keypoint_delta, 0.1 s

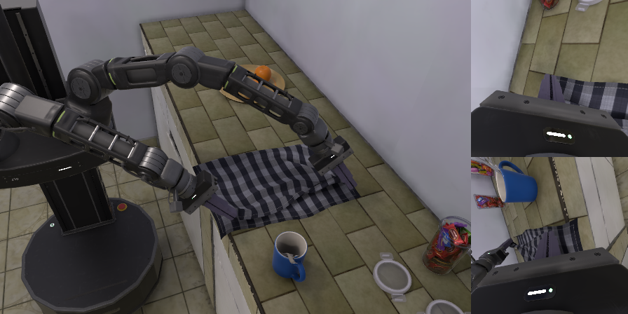R 5 821 627, 74 67 -4, -67 72 -19, 2. L 356 819 741, 62 77 -17, -77 55 -32, 3. Camera 879, 2 70 72, 100 -2 0

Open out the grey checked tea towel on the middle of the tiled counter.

R500502499498502496504495498 L500502498505497500498501498
